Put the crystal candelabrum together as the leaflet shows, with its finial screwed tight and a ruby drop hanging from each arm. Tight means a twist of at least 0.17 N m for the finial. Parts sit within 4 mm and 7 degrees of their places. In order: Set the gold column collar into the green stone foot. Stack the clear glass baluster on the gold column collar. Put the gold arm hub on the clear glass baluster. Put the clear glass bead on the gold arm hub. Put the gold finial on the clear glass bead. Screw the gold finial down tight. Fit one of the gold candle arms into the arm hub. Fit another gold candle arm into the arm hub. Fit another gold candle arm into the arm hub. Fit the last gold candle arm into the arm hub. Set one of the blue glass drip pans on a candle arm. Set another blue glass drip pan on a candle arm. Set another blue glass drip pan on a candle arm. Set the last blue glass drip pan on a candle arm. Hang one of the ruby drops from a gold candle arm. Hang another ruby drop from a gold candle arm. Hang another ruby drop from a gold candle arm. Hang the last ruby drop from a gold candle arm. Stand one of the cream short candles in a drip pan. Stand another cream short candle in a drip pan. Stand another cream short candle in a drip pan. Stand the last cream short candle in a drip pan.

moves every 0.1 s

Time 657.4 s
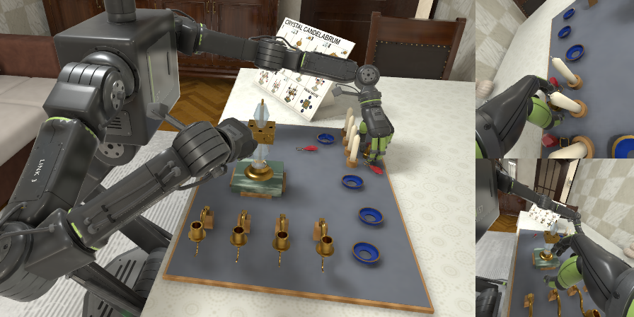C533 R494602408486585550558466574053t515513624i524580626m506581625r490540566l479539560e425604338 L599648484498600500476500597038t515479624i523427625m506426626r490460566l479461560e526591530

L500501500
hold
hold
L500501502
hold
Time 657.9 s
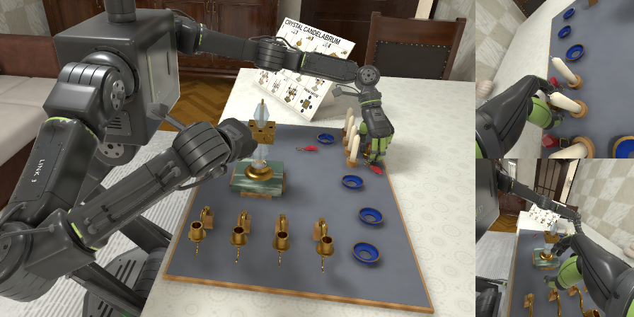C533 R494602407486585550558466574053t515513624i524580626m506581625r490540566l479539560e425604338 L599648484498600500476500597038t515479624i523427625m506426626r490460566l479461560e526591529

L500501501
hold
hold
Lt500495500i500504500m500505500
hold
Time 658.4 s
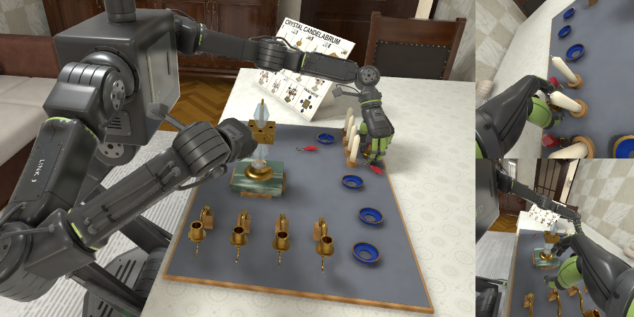C533 R494602407486585550558466574053t515513624i524580626m506581625r490540566l479539560e425604338 L599648484498600500476500597033t515477624i523429625m506429626r490460566l479461560e526591529

Li500504500m500506500
Lt500496500i500504500m500506500
Li500504500m500506500
Lt499497500i500504500m500506500
Lt499501500i500504500m500506500
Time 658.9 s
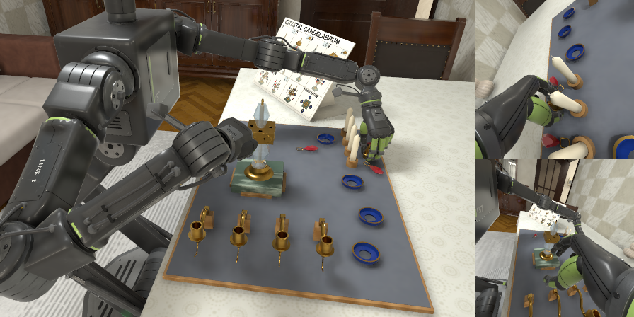C533 R494602407486585550558466574053t515513624i524580626m506581625r490540566l479539560e425604338 L599648484499600500476500597022t515473624i523435625m506437626r490460566l479461560e526591529

Li500504500m500501499
Li500504500
Li500504500
Lt500498500i501500500m500501500
Lt501487497i499504498m500506498r500500499l500500498
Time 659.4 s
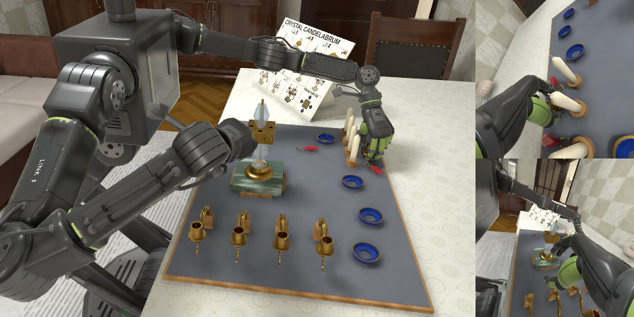C533 R494602407486585550558466574053t515513624i524580626m506581625r490540566l479539560e425604338 L599648484498600500476500597021t515474624i524439625m506438625r490460566l479461560e526591529

Lt502477493i498509496m499511496r500500497
Lt503476492i498511496m499511495l501500497
Lt502481494i499509497m500509496r500500497
Lm500509496r500500497l501500497
Lr500500497
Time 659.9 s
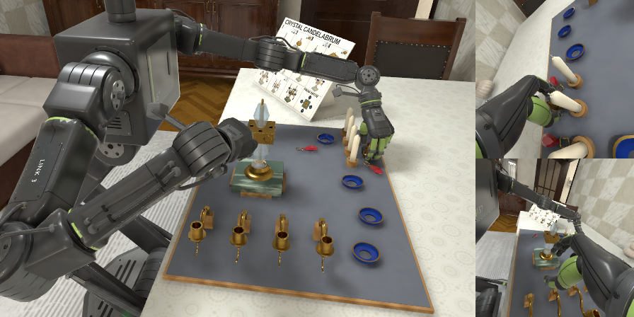C533 R494602408486585550558466574053t515513624i524580626m506581625r490540566l479539560e425604338 L599649484498600500476500597017t515472624i524439625m506439625r490460561l480461556e526591529

Lr500500497l500500498
Lr500500497l500500498
hold
Lr500499498l500499498
hold
hold
Lr499499499l500499499
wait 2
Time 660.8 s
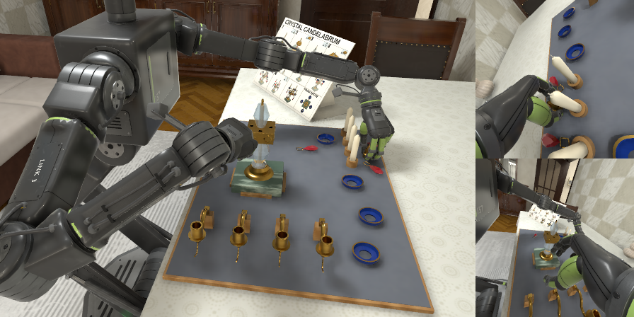C533 R494602408486585550558466574053t515513624i524580626m506581625r490540566l479539560e425604338 L599649484498600500476500597017t515472624i524439625m506439625r490458557l479459551e526591529

L499498501r500498499l500499499
L499495501
L500489501
L500484500
L500479501
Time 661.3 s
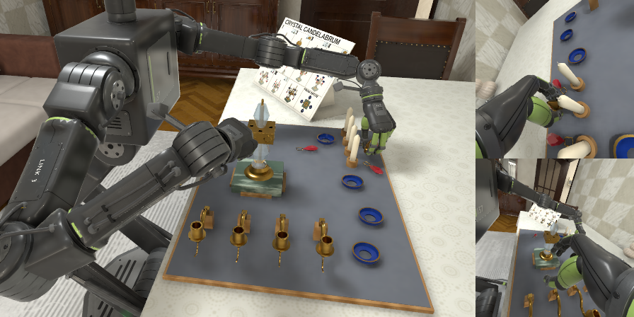C533 R494602408486585550558466574053t515513624i524580626m506581625r490540566l479539560e425604338 L600643484498600500476500597017t515472624i524439625m506439625r490457556l478458551e526589531

L500476501t502479493i498510496m500510495
L499476501t502476492i498512496m499512495
L498477500t502474490i497513495m499513494
L499477501
L500476501i498512496e502482502
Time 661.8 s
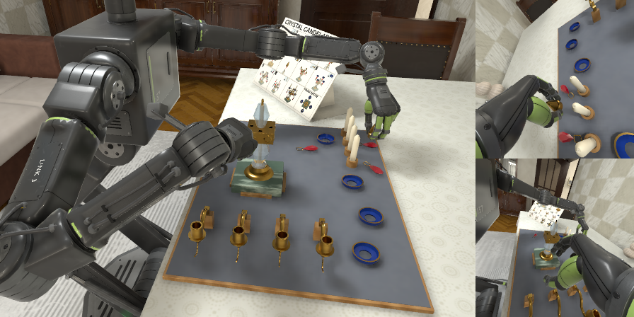C533 R494602408486585550558466574053t515513624i524580626m506581625r490540566l479539560e425604338 L600630485499600500476500597017t515471624i523440625m506439625r490457556l478458551e526584534

L499476501
L499476501
L499479500
L499482500
L499488500
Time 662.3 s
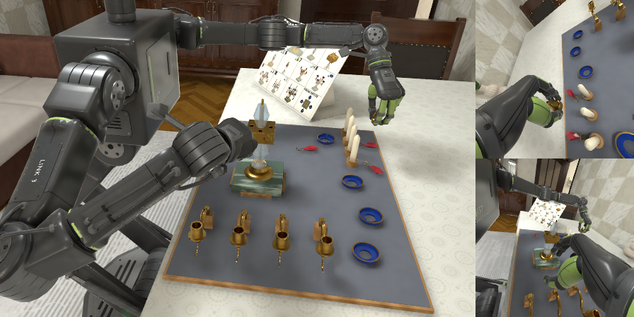C533 R494602408486585550558466574053t515513624i524580626m506581625r490540566l479539560e425604338 L600619484499600500476500597016t515471624i524440625m506439625r490457556l478458551e527578535

L499492501
hold
L499499501
hold
hold
L496498500500499500500
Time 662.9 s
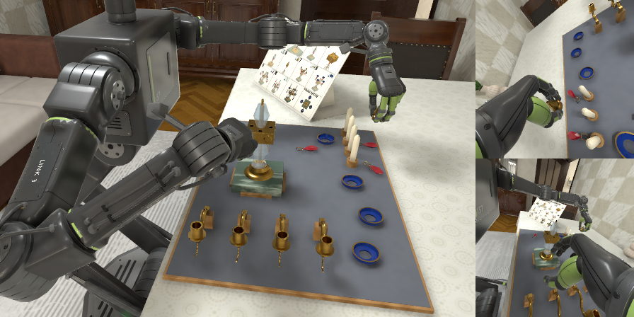C533 R494602408486585550558466574053t515513624i524580626m506581625r490540566l479539560e425604338 L600617484498600500476500597016t515471624i524440625m506439625r490457556l478458551e527576535

L492494500500497500500
L486488500500494500500
L480482499500492500500
L475477498500489500500e489485532
L472476498500487500500
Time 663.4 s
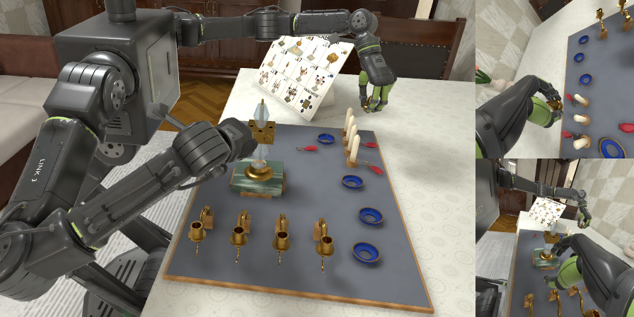C533 R494602408486585550558466574053t515513624i524580626m506581625r490540566l479539560e425604338 L590608483499600500462499592016t515471624i524440625m506439625r490457556l478458551e523574547

L471477495500486500500
L471481493500485500500
R499501500 L472485492499484501500
L473487491499483501500
L473489490500483500500
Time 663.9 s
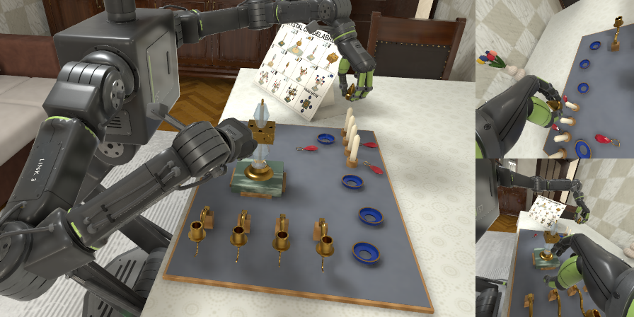C533 R494602408486585550558466574053t515513624i524580626m506581625r490540566l479539560e425604338 L575599479499600500436500577016t515471624i524440625m506439625r490457556l478458551e518568559

L473491489500483500500
L473491489500482501500e497482501
L472490490500482501500
L472490490500482500500
L472490489500482500500
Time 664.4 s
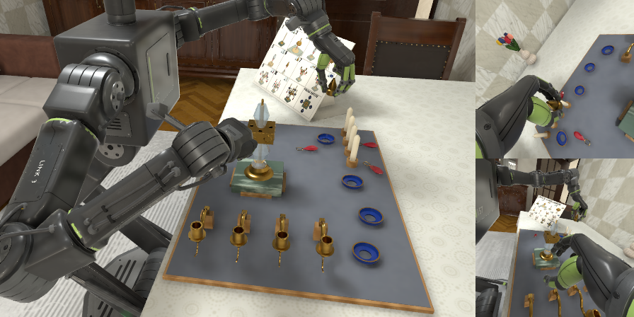C533 R494602408486585550558466574053t515513624i524580626m506581625r490540566l479539560e425604338 L561593474499600499415500552016t515471624i524440625m506439625r490457556l478458551e516560559

L473491490500482501500t503475491i497513495m500514493
L474491490500482501500
L473492490500482500500
L473491490500482500500
L473491491500482500500
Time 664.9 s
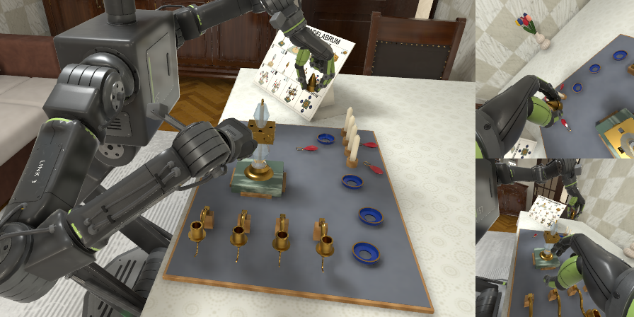C533 R494602407486585550558466574053t515513624i524580626m506581625r490540566l479539560e425604338 L546588468499600499402500521017t515471624i523440625m507439625r490457556l478458551e519552551

L473491491500482501500
L474492490500483501500e502476473
L475495489500483500500e499471471
L475504490500482500500e497471471
L477500490500482499500e493468470
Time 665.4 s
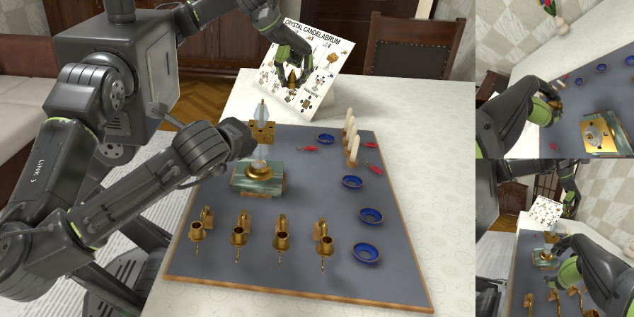C533 R494602407486585550558466574053t515513624i524580626m506581625r490540566l479539560e426604338 L533585462500600499401500488017t515471624i523440625m507439625r490457556l478458551e520540537

L477502490500482501500e491470469
L477501490500482501500e488470469
L478503490500483500500e486472469
L479504490500484500500e485474470
L481505491500486500500e484477474
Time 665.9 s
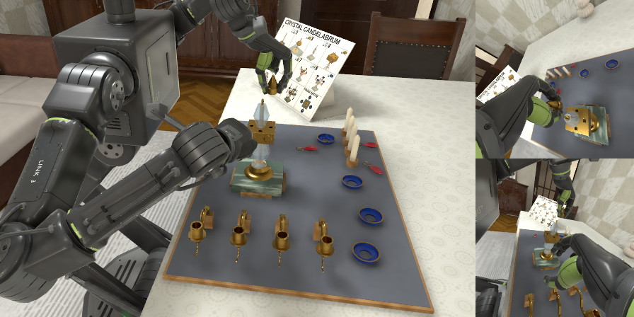C533 R493602407486585550558466574053t515513624i524580626m506581625r490540566l479539560e425604338 L521586456500600499409500458017t515471624i523440625m507439625r490457556l478458551e514526520

L484506493500488500500e484480478
L489505496500491500500e486484485
L494503498499495501500
L497502500e494493497
L499501501500500500500
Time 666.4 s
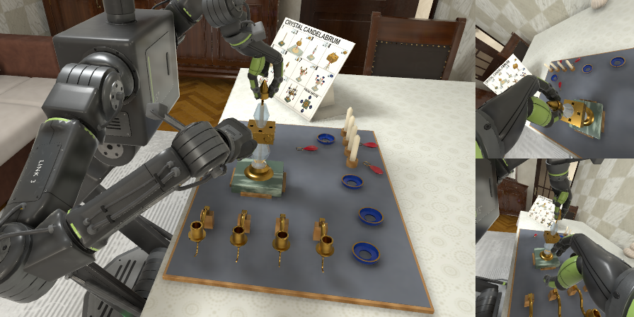C533 R494602407486585550558466574053t515513624i524580626m506581625r490540566l479539560e425604338 L517588454500600498415499448016t515471624i523440625m507439625r490457556l478458551e509520512

hold
L499501501500500500500
hold
L499502501
hold
L499503502
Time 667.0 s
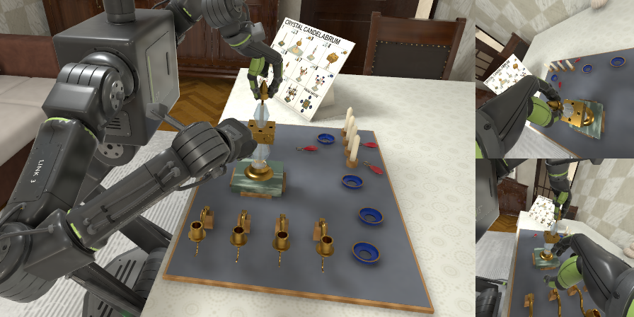C533 R493602407486585550558466574053t515513624i524580626m506581625r490540566l479539560e425604338 L516588454500600499415499448016t515471624i523440625m507439625r490457556l478458551e509519512

L499504502
L499504502
L499503501
L499503501
L500503501t504475491i498512495m498514493
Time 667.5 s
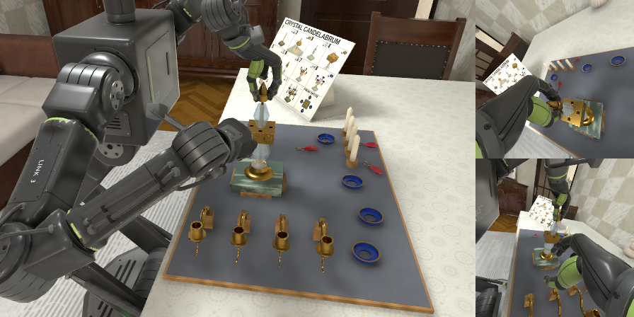C533 R493602407486585550558466574053t515513624i524580626m506581625r490540566l479539560e425604338 L516589454500600499415499448016t515471624i523440625m507439625r490457556l478458551e509520512

L500503501
L500503502
L499502502
hold
hold
L500502501
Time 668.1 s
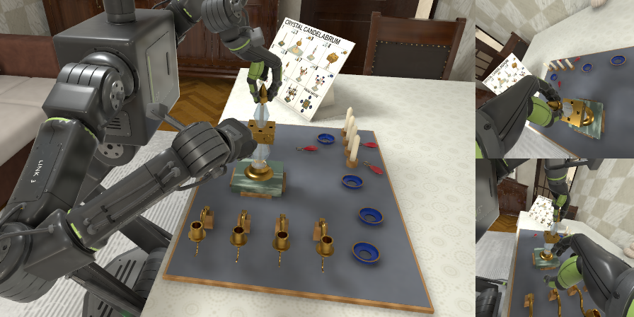C533 R494602407486585550558466574053t515513624i524580626m506581625r490540566l479539560e425604338 L516590454500600499415499448016t516471624i523440625m506439624r490457556l478458551e509520512

hold
L500503501
L499503501
L499503501
L500503501
Lt501475491m500513494
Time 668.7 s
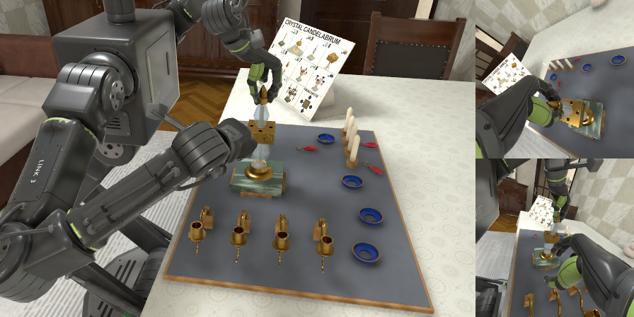C533 R493602407486585550558466574053t515513624i524580626m506581625r490540566l479539560e425604338 L516591454500600499415499448016t516471624i523440624m506440624r490457556l478458551e510520511

hold
hold
L499503501500504500500t502470488i499513495m499515493
L499503501500508500500t502469487i499514494
L499503501500513500500m498516492
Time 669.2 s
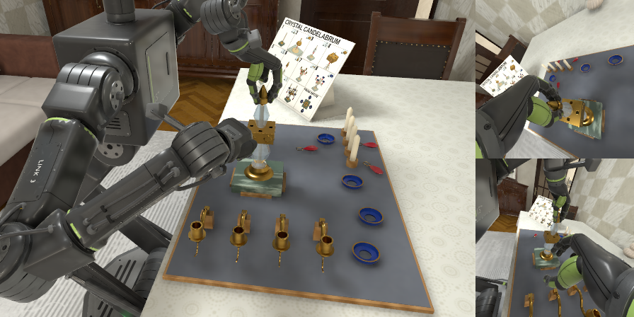C533 R493602407486585550558466574053t515513624i524580626m506581625r490540566l479539560e425604338 L516591454500600499412500452016t516471624i524441624m507439624r490457556l478458551e510521512

L499503501500517500500t502469487i497513495
L499503502500519500500
L499503502500520500500
L499503502500519500500
L500503502500519501500
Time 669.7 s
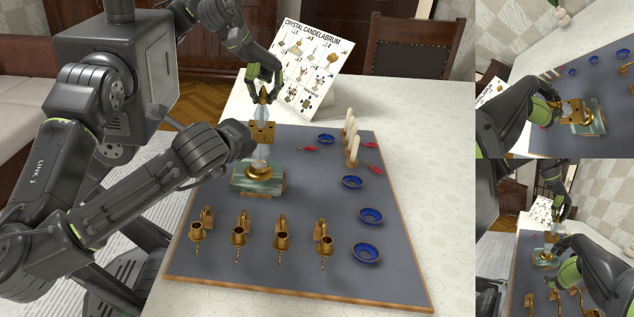C533 R493602407486585551558465574053t515513624i524580626m506581625r490540566l479539560e425604338 L516591454500600499401500484015t516470624i524441624m504440624r490457556l478458551e512522520

L500503502500519501500
L500503502500519500500
L500503502500519500500
L500503502500520500500e500505521
L500503502500520500500
